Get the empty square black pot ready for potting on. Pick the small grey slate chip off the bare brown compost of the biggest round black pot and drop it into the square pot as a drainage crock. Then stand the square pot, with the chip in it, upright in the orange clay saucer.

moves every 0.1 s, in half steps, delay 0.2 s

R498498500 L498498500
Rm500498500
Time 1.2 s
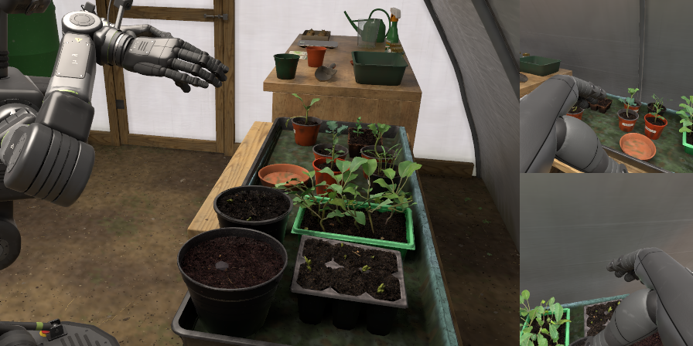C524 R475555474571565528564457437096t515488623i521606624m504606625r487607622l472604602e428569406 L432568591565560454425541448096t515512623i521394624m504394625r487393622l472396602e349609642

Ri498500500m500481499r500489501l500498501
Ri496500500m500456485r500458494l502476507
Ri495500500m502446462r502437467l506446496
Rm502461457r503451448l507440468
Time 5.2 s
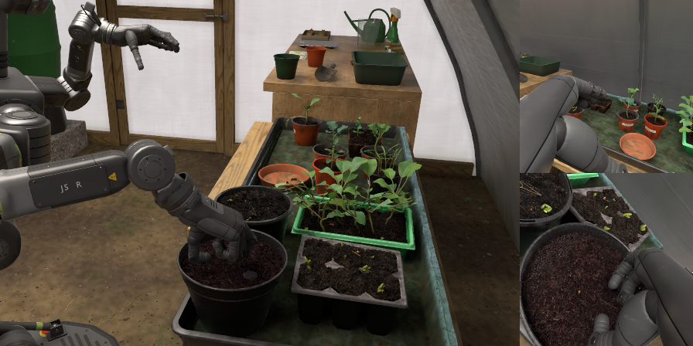C524 R486622425502600500599498514021t516522606i517572608m506544574r490540566l479539560e388580393 L432568591565560454425541448096t515512623i521394624m504394625r487393622l472396602e350609642

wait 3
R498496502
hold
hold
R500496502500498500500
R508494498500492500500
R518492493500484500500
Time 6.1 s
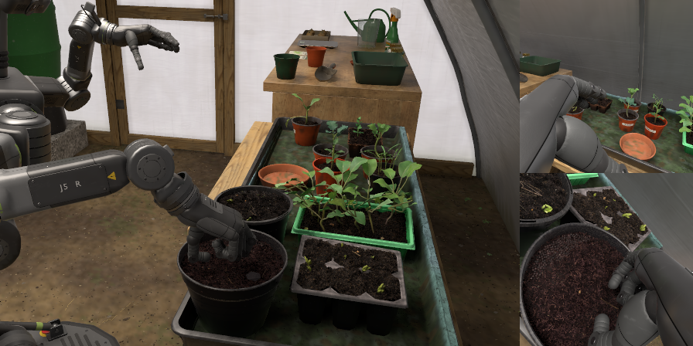C524 R486622425502600500599498514021t516522606i517572608m506544574r490540566l479539560e388580393 L432568591565560454425541448096t515512623i521394624m504394625r487393622l472396602e350609642

R528492487500478500500
R534494485500474500500
R534498485500472500500
R530500487500474498500
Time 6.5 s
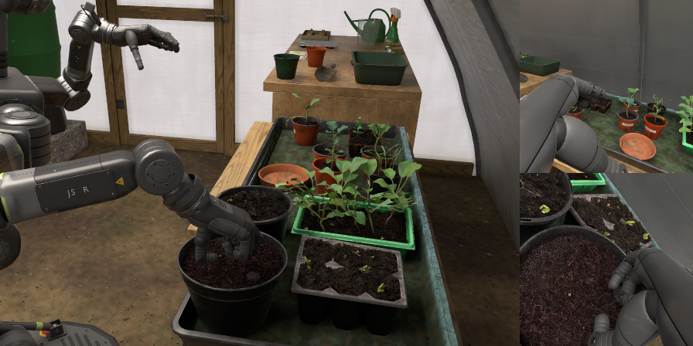C524 R491621423501600501596498528021t516522606i517572608m506544574r490540566l479539560e393581393 L432568591565560454425541448096t515512623i521394624m504394625r487393622l472396602e350609642

R526500487500476498500
R522500489500480500500
R518502491500484500500
R512502496498488500500
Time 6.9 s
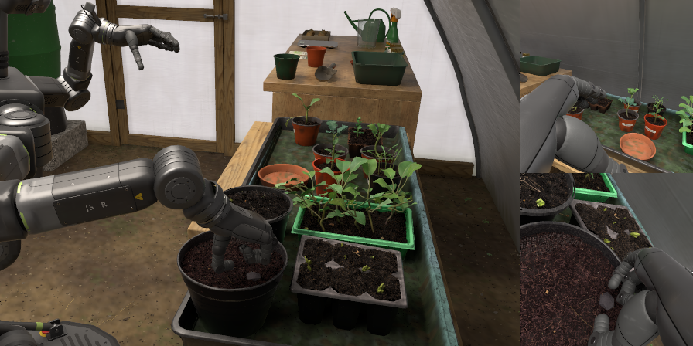C524 R497621420502600501590498544021t516522606i517572608m506544574r490540566l479539560e400583394 L432568591565560454425541448096t515512623i521394624m504394625r487393622l472396602e350609642

R506500498
hold
hold
hold
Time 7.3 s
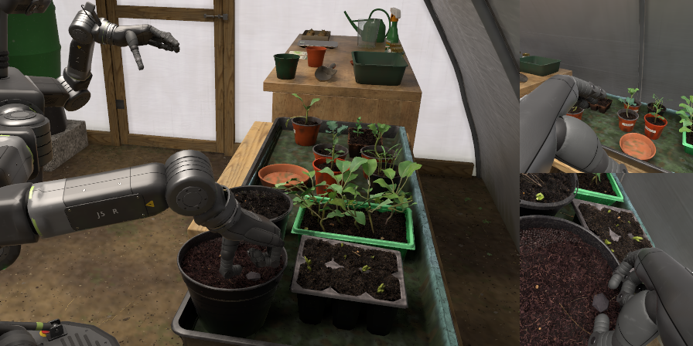C524 R499622419501600500587499549021t516522606i517572608m506544574r490540566l479539560e402584394 L432568591565560454425541448096t515512623i521394624m504394625r487393622l472396602e349609642

R500500500500502500500
R502504500502506500500
R504506502502510500500
R504508502500512498500
R504508502500510498500
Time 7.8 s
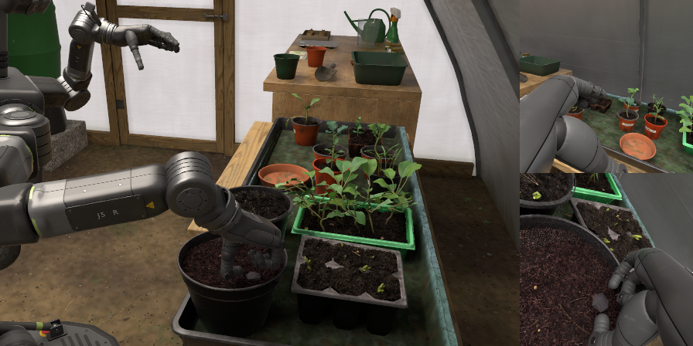C524 R499623419501600501589498546021t516522606i517572608m506544574r490540566l479539560e402584394 L432568591565560454425541448096t515512623i521394624m504394625r487393622l472396602e349609642

R502508502500506500500
R500508502
R500510502
R498510502
